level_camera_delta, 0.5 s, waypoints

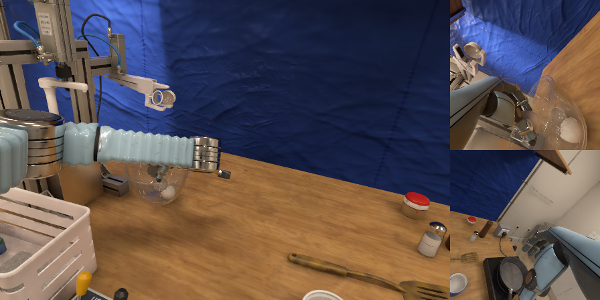R 227 -15 131, 0 100 0, 92 0 39, 108, tips 16 23 126, 25 155 127, 7 155 127, -11 156 122, -28 156 103. L -156 366 661, -46 88 6, 37 25 -90, 40, tips 16 -60 127, 25 -115 127, 6 -118 127, -11 -111 122, -27 -114 106. Camera 465, 3 41 91, 100 -7 0

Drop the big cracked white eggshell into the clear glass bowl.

R500500500 L479539496499496504498t500498500i500500500m500502500r500500500l500499500
